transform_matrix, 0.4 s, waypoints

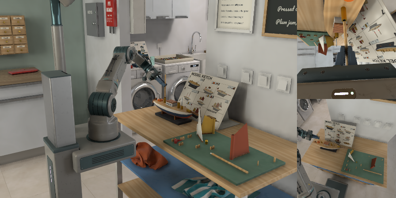R 630 278 207, 29 -75 -59, 93 36 0, 7. Camera -511 -1269 671, 53 80 -28, 84 -55 0
matrix: -0.209 0.933 0.292 0.630 0.551 0.359 -0.753 0.278 -0.808 0.003 -0.590 0.207; gripper: 0.007

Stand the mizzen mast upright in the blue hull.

matrix: -0.209 0.933 0.293 0.629 0.550 0.360 -0.753 0.279 -0.808 0.004 -0.589 0.199; gripper: 0.000
